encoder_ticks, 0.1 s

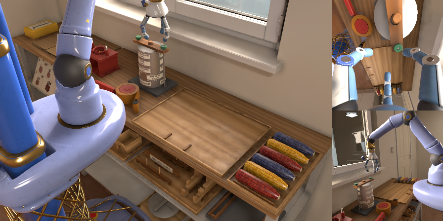R joints -28 29 -21 89 11 64 44, 545 108 1036, 1 0 -100, 78 -63 1, 76, tips 0 -46 146, 40 23 145, -40 23 146. Torso joints 555. Base. Camera -382 -800 1591, 59 55 -59, 68 -74 -2
1734,2376,1812,3055,2168,2777,2543,76,0,-46,146,40,23,145,-40,23,146,555,0,0,2048

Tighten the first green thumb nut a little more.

1698,2291,1805,3151,2141,2767,2570,109,0,-64,147,56,33,146,-57,32,146,555,0,0,2048
